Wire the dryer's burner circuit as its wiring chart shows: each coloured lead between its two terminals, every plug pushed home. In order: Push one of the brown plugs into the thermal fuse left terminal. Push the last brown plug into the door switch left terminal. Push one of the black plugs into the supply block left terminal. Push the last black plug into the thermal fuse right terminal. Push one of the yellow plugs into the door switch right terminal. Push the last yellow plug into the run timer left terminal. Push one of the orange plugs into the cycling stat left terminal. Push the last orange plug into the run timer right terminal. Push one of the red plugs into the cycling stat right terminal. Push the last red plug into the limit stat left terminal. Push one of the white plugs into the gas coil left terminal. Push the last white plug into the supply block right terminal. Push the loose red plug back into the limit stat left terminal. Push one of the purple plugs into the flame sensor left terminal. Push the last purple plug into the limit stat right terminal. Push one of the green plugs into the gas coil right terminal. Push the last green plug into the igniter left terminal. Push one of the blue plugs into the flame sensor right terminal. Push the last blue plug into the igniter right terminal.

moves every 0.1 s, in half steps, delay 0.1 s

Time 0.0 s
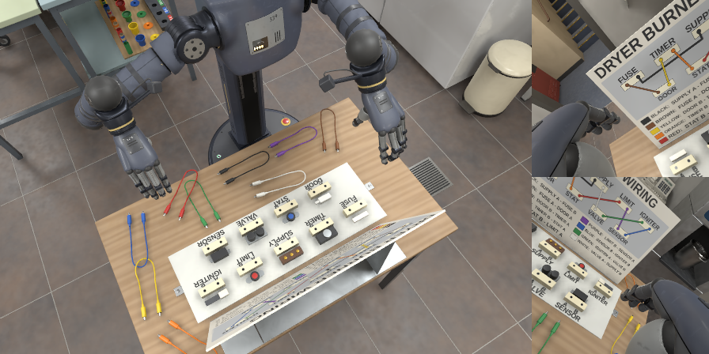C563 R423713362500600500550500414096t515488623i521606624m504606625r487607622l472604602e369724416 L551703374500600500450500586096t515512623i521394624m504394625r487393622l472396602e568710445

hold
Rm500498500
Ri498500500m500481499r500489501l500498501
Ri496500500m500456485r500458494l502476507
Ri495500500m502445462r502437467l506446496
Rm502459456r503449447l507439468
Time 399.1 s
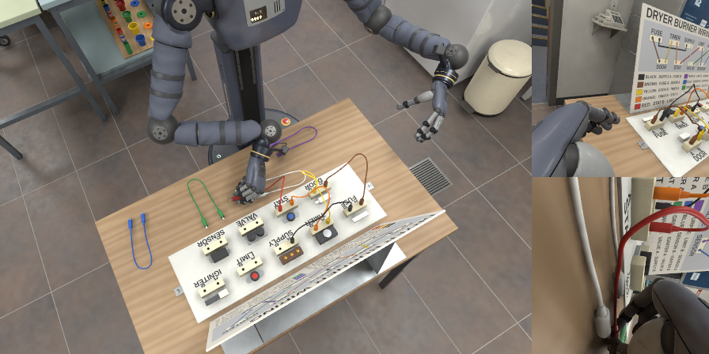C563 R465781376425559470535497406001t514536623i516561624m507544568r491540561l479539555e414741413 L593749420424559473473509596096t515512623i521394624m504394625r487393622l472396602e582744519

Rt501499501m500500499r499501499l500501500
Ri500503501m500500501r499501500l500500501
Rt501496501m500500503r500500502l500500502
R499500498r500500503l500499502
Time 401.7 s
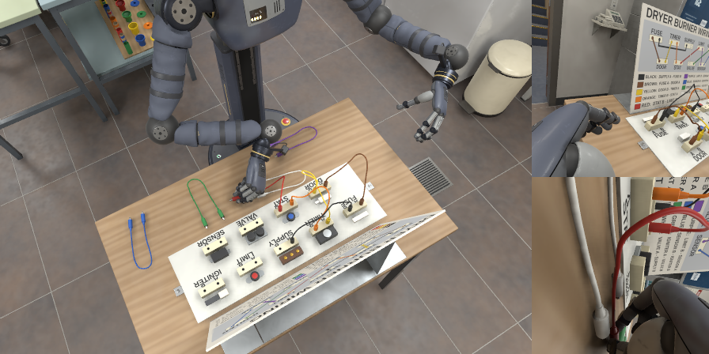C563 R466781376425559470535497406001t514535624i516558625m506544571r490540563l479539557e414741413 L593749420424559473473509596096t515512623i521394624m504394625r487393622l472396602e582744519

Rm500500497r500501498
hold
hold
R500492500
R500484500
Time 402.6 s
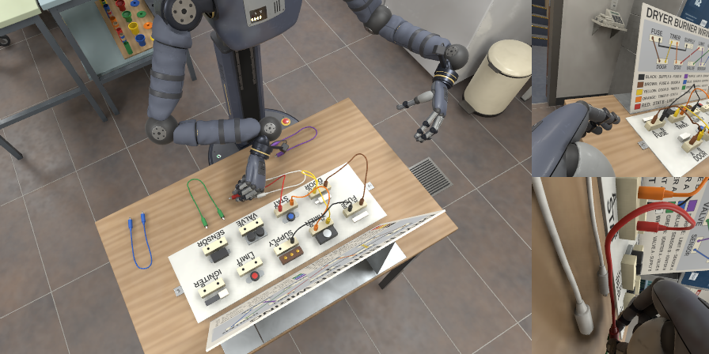C563 R466777376425559470535497406001t514535624i516558625m506544568r490541561l479540555e413741413 L593749420424559473473509596096t515512623i521394624m504394625r487393622l472396602e582744519

hold
hold
R499494494497504495500
R501488488497508488500
R500480482495510480500
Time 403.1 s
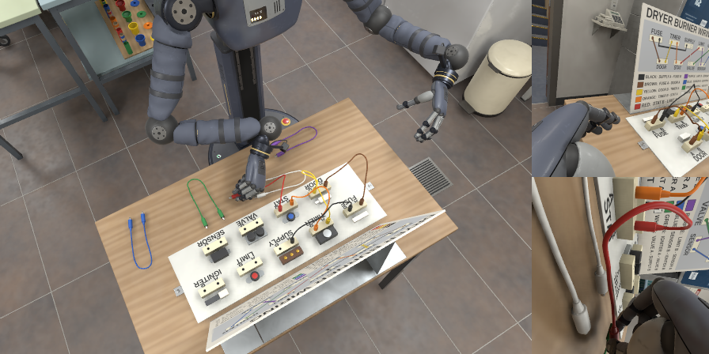C563 R466776375426561471533495406001t514535624i516558625m506544568r490541561l479540555e413741413 L593749420424559473473509596096t515512623i521394624m504394625r487393622l472396602e582744519

R499476479493512477500
R497474475492516475500
R498472477493516472500
R498472477493514472500
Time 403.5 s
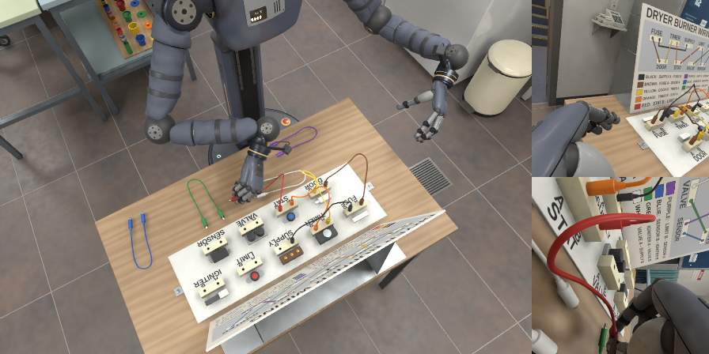C563 R466772370435571475522486403001t514535624i516558625m506544568r490541561l479540555e411740413 L593749420424559473473509596096t515512623i521394624m504394625r487393622l472396602e582744519

R498472477492514473500
R497476475492516473500
R499482474492516473500
R500486473492516475500
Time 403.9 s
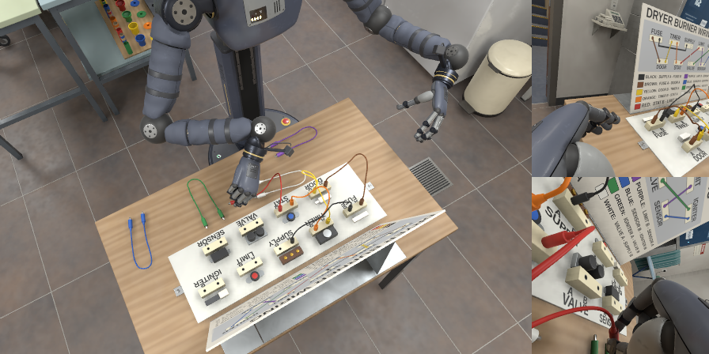C563 R466767365448582477507477403001t514535624i516558625m506544568r490541561l479540555e409739413 L593749420424559473473509596096t515512623i521394624m504394625r487393622l472396602e582744519

R503488474492514475500
R503490474492514473500
R503492474493516472500e496500502
R501492475493516472500
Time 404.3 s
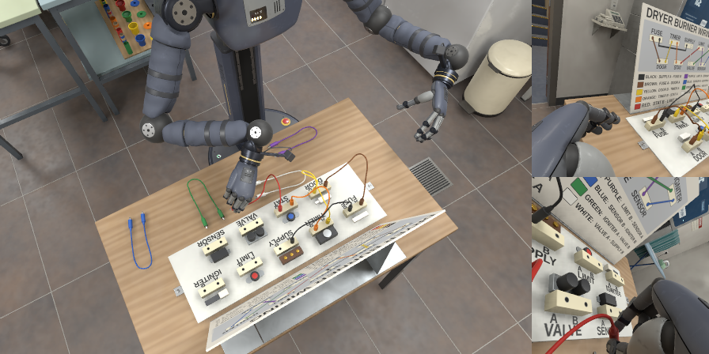C563 R467765359464591477489472405001t514535624i516558625m506544568r490541561l479540555e409740414 L593749420424559473473509596096t515512623i521394624m504394625r487393622l472396602e582744519

R500490473492514473500
R501492475492514473500
R501492475492516473500
R499490474493516472500
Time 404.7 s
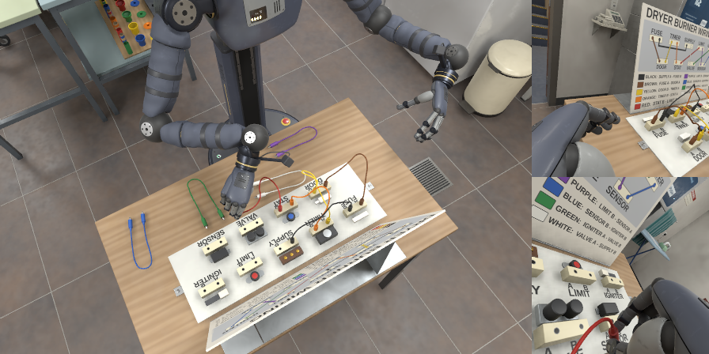C563 R468763354479595475475470408001t514535624i516558625m506544568r490541561l479540555e409741415 L593749420424559473473509596096t515512623i521394624m504394625r487393622l472396602e582744519

R499490474493514472500
R499492474492514475500
R501494475492516475500
R506496471492516473500
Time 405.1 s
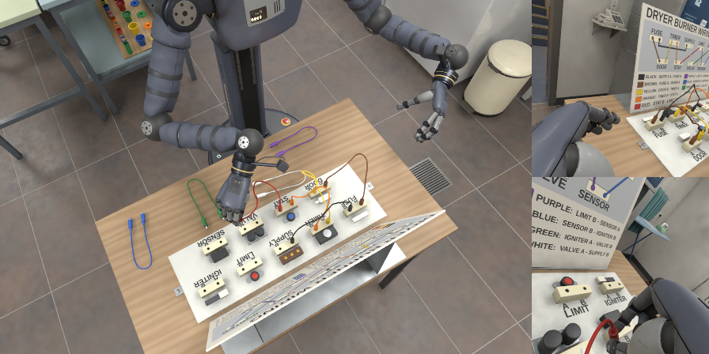C563 R468761348495596472459472413001t514535624i516558625m506544568r490541561l479540555e410742417 L593749420424559473473509596096t515512623i521394624m504394625r487393622l472396602e582744519

R509500467492516473500
R512506465493514472500
R515508462493514472500
R517510461492514473500e521506499
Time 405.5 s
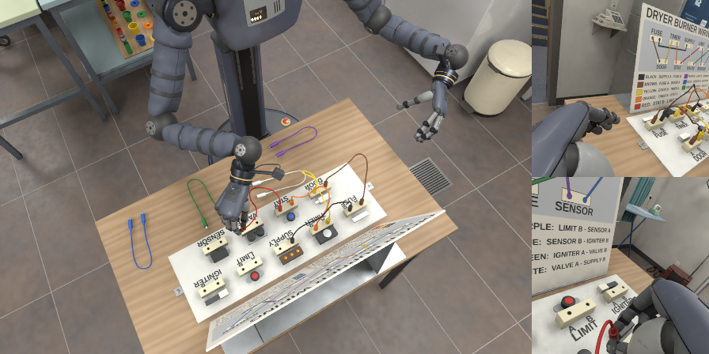C563 R471762341511594467444478420001t514535624i516558625m506544568r490541561l479540555e414744418 L593749420424559473473509596096t515512623i521394624m504394625r487393622l472396602e582744519

R519510460492516473500
R519510460492516473500
R519508460492514473500
R515508462493514477500
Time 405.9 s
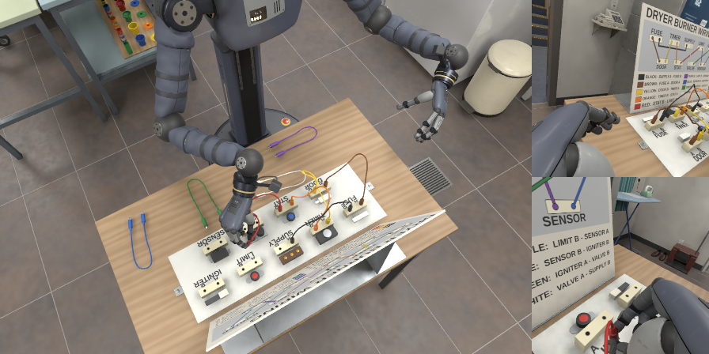C563 R475764332525588459432486428001t514535624i516558625m506544568r490541561l479540555e419746418 L593749420424559473473509596096t515512623i521394624m504394625r487393622l472396602e582744519

R510508466495512480500
R507512477495508485500
R506514488496504491500
R502514495497502495500
